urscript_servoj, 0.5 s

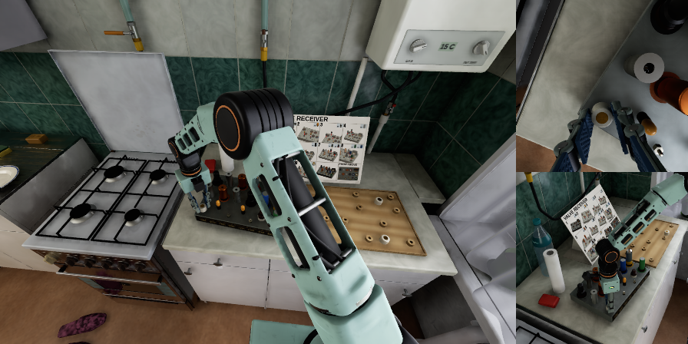R joints -35 50 12 81 -12 50 9, 460 402 80, 1 1 -100, 66 -75 0, 29. Torso joints 432. Base. Camera 2 143 713, 72 7 -69, 10 -100 0
servoj([-0.6175, 0.8654, 0.2078, 1.4088, -0.2013, 0.8762, 0.1593])
rq_move(202)
set_torso([0.432])
set_base([0.000, 0.000, 0.0000])

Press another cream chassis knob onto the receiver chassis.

servoj([-0.6181, 0.8719, 0.2070, 1.3969, -0.2012, 0.8940, 0.1574])
rq_move(182)
set_base([0.000, 0.000, -0.0001])
